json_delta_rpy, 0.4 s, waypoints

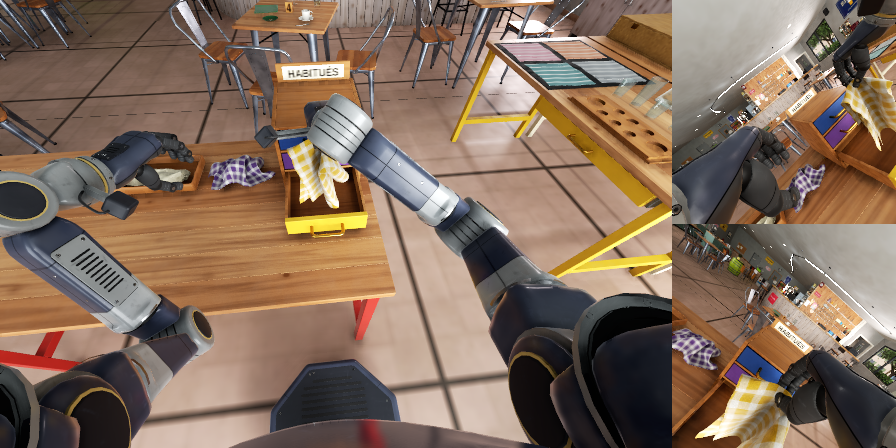R 579 -10 314, 37 3 -93, 92 8 37, 0, tips 16 44 122, 21 59 126, 4 57 125, -13 52 122, -28 54 109. L 502 259 324, 46 -17 -87, -82 30 -50, 40, tips 15 -19 124, 21 -74 125, 4 -74 125, -12 -75 122, -28 -77 109. Base. Head -6 54. Camera 106 -6 661, 58 -6 -81, -10 -100 0

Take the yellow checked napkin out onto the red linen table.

{"right": {"position": {"x": -0.3, "y": 0.2, "z": 66.9}, "thumb": {"thumb_x": 2.0, "thumb_y": 22.6, "thumb_z": -11.2}, "index": {"index_x": -1.6, "index_y": -18.3, "index_z": -7.5}, "middle": {"middle_x": 1.0, "middle_y": -7.0, "middle_z": -3.2}, "ring": {"ring_x": 0.0, "ring_y": 0.5, "ring_z": 0.0}, "little": {"little_x": 0.4, "little_y": 0.4, "little_z": 0.0}}, "left": {"position": {"x": 20.6, "y": -34.5, "z": -23.8}, "rotation": {"roll": -20.9, "pitch": 12.3, "yaw": -4.0}, "grip": 0.43, "thumb": {"thumb_x": 0.2, "thumb_y": -0.4, "thumb_z": 0.0}, "index": {"index_x": 0.0, "index_y": 0.1, "index_z": 0.0}, "middle": {"middle_x": 0.0, "middle_y": -0.2, "middle_z": 0.0}, "ring": {"ring_x": 0.0, "ring_y": 0.1, "ring_z": 0.0}, "little": {"little_x": 0.3, "little_y": -0.6, "little_z": 0.0}}, "base": {"forward": -0.1, "left": 0.2, "turn_left": 0.0}}
